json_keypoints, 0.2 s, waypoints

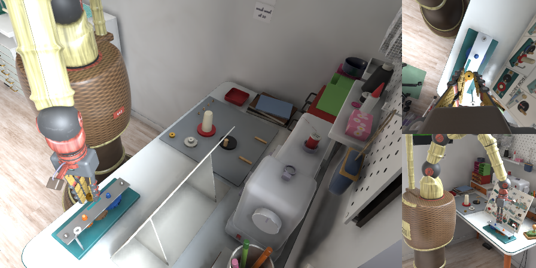R 400 -341 875, 1 -1 -100, 93 37 0, 22. Base. Camera 820 -559 1542, -29 64 -71, 87 48 8
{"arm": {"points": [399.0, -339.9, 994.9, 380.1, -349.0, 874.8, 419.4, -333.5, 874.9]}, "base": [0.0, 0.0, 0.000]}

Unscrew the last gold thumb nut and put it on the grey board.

{"arm": {"points": [398.6, -286.0, 990.4, 381.6, -292.0, 870.3, 417.1, -280.1, 870.5]}, "base": [0.0, -0.1, 0.000]}
